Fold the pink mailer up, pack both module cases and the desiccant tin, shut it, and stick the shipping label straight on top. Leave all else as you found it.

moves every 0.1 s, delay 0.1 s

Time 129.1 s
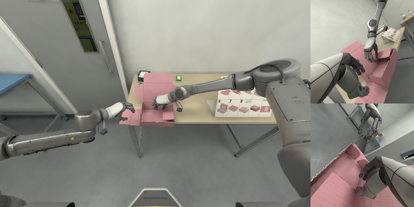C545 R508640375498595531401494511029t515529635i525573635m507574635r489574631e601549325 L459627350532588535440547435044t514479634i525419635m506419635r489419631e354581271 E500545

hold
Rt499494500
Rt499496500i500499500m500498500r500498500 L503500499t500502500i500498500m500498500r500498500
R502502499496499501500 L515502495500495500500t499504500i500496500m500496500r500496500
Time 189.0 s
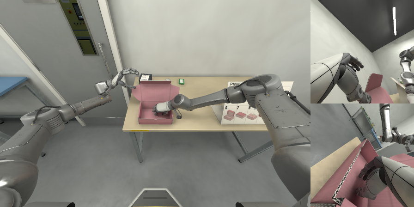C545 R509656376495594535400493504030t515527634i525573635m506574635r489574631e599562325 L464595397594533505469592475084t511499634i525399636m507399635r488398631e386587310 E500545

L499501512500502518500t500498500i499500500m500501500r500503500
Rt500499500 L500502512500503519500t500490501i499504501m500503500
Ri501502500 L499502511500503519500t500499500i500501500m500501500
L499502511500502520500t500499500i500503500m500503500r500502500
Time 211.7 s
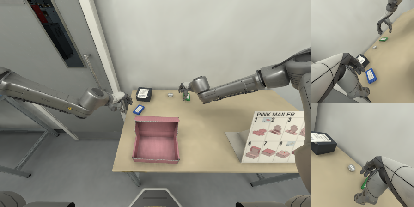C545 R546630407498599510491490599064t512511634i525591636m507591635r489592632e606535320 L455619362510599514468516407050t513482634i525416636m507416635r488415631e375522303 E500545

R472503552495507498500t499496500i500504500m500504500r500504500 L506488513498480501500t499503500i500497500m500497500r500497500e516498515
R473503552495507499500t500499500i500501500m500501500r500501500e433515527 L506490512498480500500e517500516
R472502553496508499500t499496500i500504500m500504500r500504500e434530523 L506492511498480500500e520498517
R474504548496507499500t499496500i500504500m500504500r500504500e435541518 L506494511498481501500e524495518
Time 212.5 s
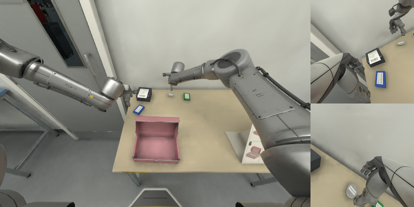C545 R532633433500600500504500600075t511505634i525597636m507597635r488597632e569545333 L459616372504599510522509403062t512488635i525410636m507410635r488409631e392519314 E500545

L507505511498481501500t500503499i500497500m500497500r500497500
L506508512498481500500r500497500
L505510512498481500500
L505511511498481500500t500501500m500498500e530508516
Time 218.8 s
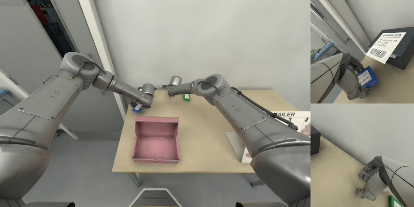C545 R533657434500600500504500600029t515528634i525573635m507573635r489575632e560567332 L467651390500600500587500451051t513483634i525416635m507416635r489416631e431548333 E500545

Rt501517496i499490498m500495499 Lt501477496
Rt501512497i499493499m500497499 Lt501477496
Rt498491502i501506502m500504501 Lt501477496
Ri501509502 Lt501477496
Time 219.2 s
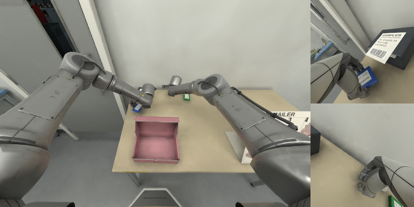C545 R533657434500600500504500600014t517538632i524567634m507570634r489575632e560567332 L467651390500600500587500451051t513483634i525416635m507416635r489416631e431548333 E500545

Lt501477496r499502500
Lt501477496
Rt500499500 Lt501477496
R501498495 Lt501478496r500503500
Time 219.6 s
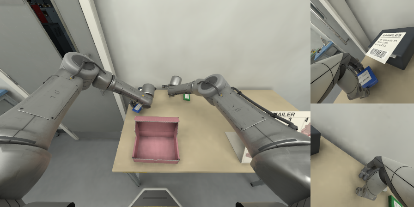C545 R533657434500600500504500600030t515528634i525574636m507574635r489575632e560567332 L467651390500600500587500451051t513483634i525416635m507416635r488416631e431548333 E500545

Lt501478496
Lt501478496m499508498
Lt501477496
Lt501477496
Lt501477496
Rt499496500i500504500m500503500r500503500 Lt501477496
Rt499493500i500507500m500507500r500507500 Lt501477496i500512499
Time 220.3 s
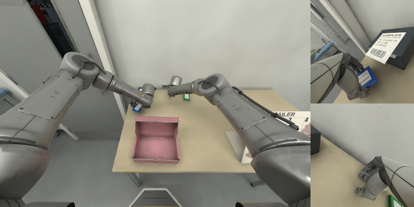C545 R533657434500600500504500600031t515527634i525574636m507574635r489575632e561567332 L467651390500600500587500451051t513483634i525416635m506416635r488416632e431548333 E500545

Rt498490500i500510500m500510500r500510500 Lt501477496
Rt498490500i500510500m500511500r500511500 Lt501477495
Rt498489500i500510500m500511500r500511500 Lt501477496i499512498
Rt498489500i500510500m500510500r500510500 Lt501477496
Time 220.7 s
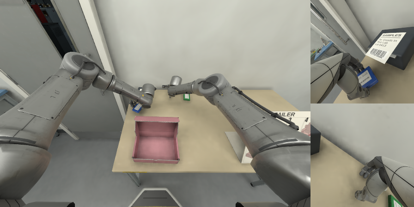C545 R533657434500600500504500600058t513514634i525588636m507588635r489589632e561567332 L467651390500600500587500451051t513483634i525416636m506416635r488416632e431548333 E500545

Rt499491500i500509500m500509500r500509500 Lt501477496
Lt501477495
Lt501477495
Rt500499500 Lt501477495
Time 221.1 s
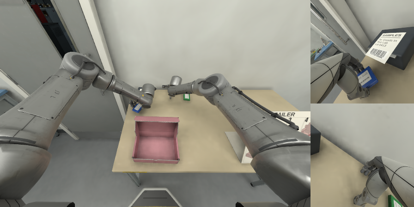C545 R533657434500600500504500600075t511506634i525596636m507597635r488598632e561567332 L467651390500600500587500451051t513483634i525416636m506416635r488416632e431548333 E500545

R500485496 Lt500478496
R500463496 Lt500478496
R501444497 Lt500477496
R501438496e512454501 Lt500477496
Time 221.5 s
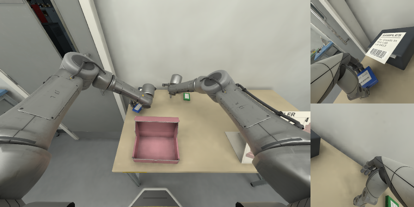C545 R533649434500600501504499600076t511505634i525597636m507597635r488598632e566556333 L467651389500600500587500451051t513483634i525416636m506416635r488416632e431548333 E500545

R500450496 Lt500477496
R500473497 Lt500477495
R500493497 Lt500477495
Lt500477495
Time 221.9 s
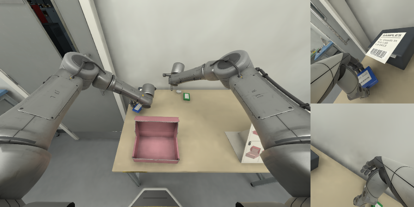C545 R533633434500600500504500600076t511505634i525597636m507597635r488598632e569546333 L467651390500600500587500451051t513483634i525416636m506416635r488416632e431548334 E500545

Lt500477496
R507504495 Lt500477496
R520516490 Lt500477496
R531527487 Lt500477495
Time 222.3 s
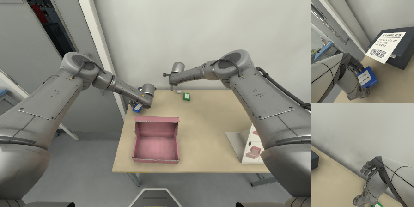C545 R536636432500600500504500600076t511505634i525597636m507597635r489598632e572547333 L467651390500600500587500451051t513483634i525416636m506416635r488416632e431548334 E500545

R536532487 Lt500477495m500507498
R528531489e513520497 Lt500477495
R517529492 Lt500477496
R506527495 Lt500478496
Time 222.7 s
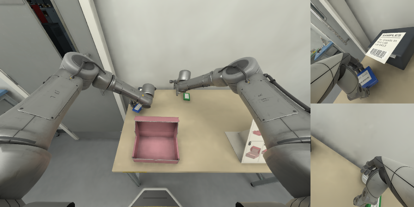C545 R547647429500600500504500600076t511505634i525597636m507597635r488598632e578553331 L467651390500600500587500451051t513483634i525416636m506416635r488416632e430548333 E500545

R501526496 Lt500477496
R499520497 Lt500477496
R500510498 Lt500477496
Rt500501500i500499500m499498500r500498500 Lt500477496
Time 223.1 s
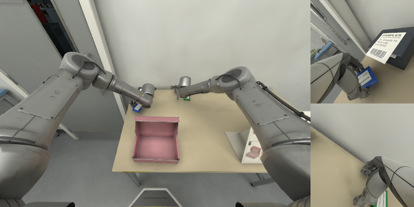C545 R548655429501600501504499600075t511505634i525597636m507596635r488597631e578560332 L467651390500600500587500451051t513483634i525416636m506416635r488416632e431548334 E500545

Rt501504500i500496500m499495500r500495500 Lt499477496
Rt501508500i500493500m499492500r500491500 Lt499477496
R500505495t502510500i500491500m500490500r500489501 Lt499477496
Rt502510500i500490500m500489500r500487501 Lt499477496r501503499
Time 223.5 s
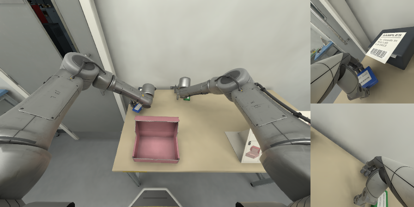C545 R548656430501600502504498600060t512512634i525589636m506588635r488595630e578561331 L467651390500600500587500451051t513483634i525416636m506416635r488416632e431548334 E500545

Rt502510500i500489500m500489500r500487501 Lt499477496
Rt502510500i500489500m500490500r500488500 L500498499t499477496m500507499
Rt501509500i500494500m500495500r500491500 Lt499477496
Rt500502500i500495500m500497500 Lt499477496
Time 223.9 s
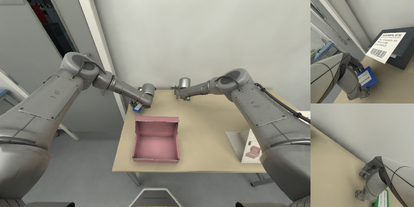C545 R548657429501600501504499600038t514522634i525577636m506576635r488582631e578561331 L467651390500600500587500451051t513483634i525416636m506416635r489416631e431548334 E500545

Rt500503500r500496500 Lt499477495
Rt500503499i500496499r500496500 Lt499477495
Rt501512498i499493498m500496499 Lt499477495
Rt500500501i500501500m500499500r500500501 Lt499477495
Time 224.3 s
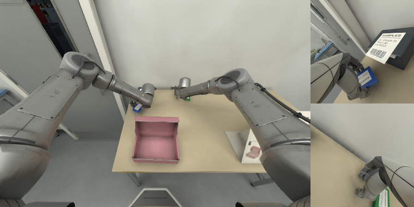C545 R548657428500600500504500600030t515527634i525572635m506574635r488576631e578561331 L467650390500600500587500451051t513483634i525416636m507416635r489416631e431547334 E500545

Rt500501500i500501500m500499500r500499500 Lt499477495
Rt499496501i501503501m500502501 Lt499477496
Rm500501500 Lt499477496
Lt499477496
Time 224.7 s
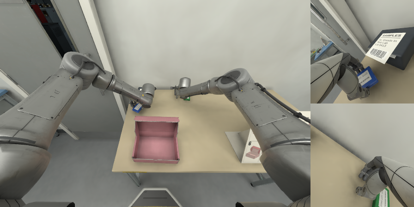C545 R548657428500600500504500600029t515528634i525573636m506573635r488574631e578561331 L467651390500600500587500451051t513483634i525416636m507416635r489416631e431547334 E500545

Lt499477495
Lt499477495
R500499498 Lt499477495
Lt499477495
R499499498 Lt499477496
R499499498 Lt499477496
Lt499477496
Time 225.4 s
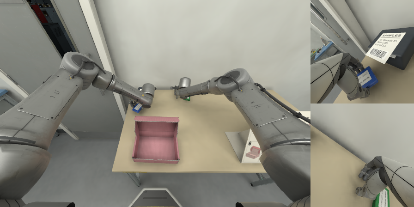C545 R548657429500600500504500600029t515528634i525573636m506573635r488574631e577561331 L467651390500600500587500451051t513483634i525416636m507416635r489416631e431547334 E500545

Lt499477495r499502500
Rt500497500i500503500m500503500r500503500 Lt499477495
Rt499494500i500507500m500507500r500506500 Lt499477495
Rt499491500i500509500m500509500r500509500 Lt499477496r500503500
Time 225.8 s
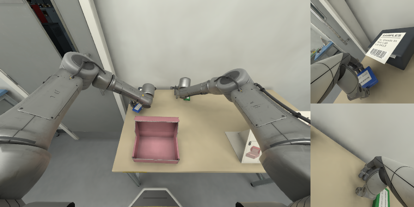C545 R548657429500600500504500600035t514525634i525577636m506577635r488577631e577561331 L467651390500600500587500451051t513483634i525416636m507416635r488416631e431547334 E500545

Rt498490500i500510500m500510500r500510500 Lt499477496m500508498
Rt498489500i500510500m500510500r500510500 Lt499477496
Rt498489499i500511500m500511500r500511500 Lt499477495
Rt498489499i500511500m500511500r500511500 Lt499477495
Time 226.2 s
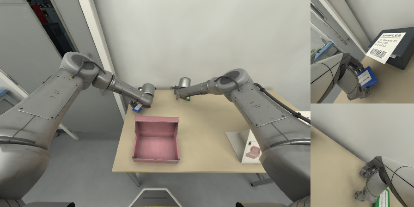C545 R548657429500600500504500600058t512514635i525588636m506588635r488589631e577561331 L467651390500600500587500451051t513483634i525416636m507416635r488416632e431547334 E500545

Rm500507500 Lt499477495
Lt499477496
Rt500499500 Lt499477496
R500486497 Lt499477496
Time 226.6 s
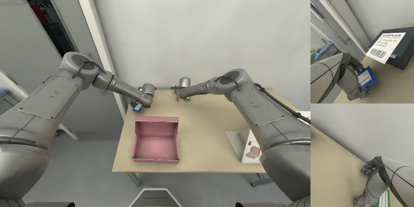C545 R548657429500600500504500600076t511505634i525597636m506597635r488598631e577561331 L467651390500600500587500451051t513483634i525416636m507416635r488416632e431547334 E500545

R500464497e503472501 Lt499477495
R500445498e506457500 Lt499477495
R500438497e506455498 Lt499477495
R500451497e502467498 Lt499477496
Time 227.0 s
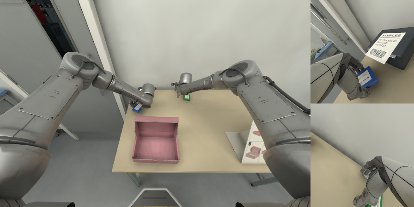C545 R548642429500600501504499600076t511505634i525597636m506597635r488598631e581546331 L467651389500600500587500451051t513483634i525416636m507416635r488416632e431548333 E500545

R500474497 Lt499477496
Lt499477496
R500499499 Lt499477495
Lt499477495
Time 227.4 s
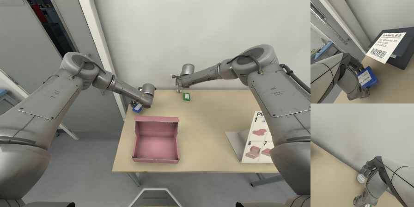C545 R548633429500600500504500600076t511505634i525597636m506597635r488598631e582541330 L467651390500600500587500451051t513483634i525416636m507416635r488416632e431548333 E500545

Lt499477495
R509504494 Lt499477496
R527514490 Lt499477496
R542524486 Lt499477496
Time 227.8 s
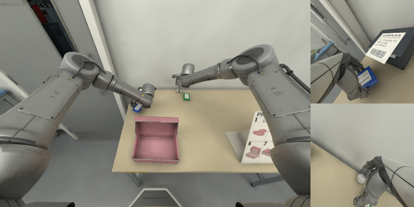C545 R552636427500600500504500600076t511505634i525597636m506597635r488598631e586542329 L467651390500600500587500451051t513483634i525416636m507416635r488416632e431548334 E500545

R547527485 Lt499477496
R540528487e520519493 Lt499477495
R527529490 Lt499477495r501503499
R513531493 Lt499477495
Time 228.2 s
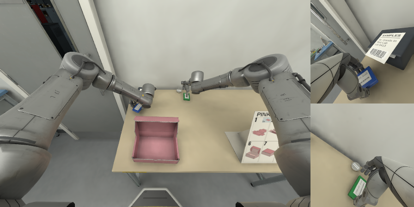C545 R567646423500600500504500600076t511505634i525597636m506597635r488598631e595550326 L467651390500600500587500451051t513483634i525416636m507416635r488416632e430548334 E500545

R505531496 Lt499477496
R500524498 Lt499477496
R499513497 Lt499477496
Rt501504500i500498500m500497501r500496500 Lt499477496
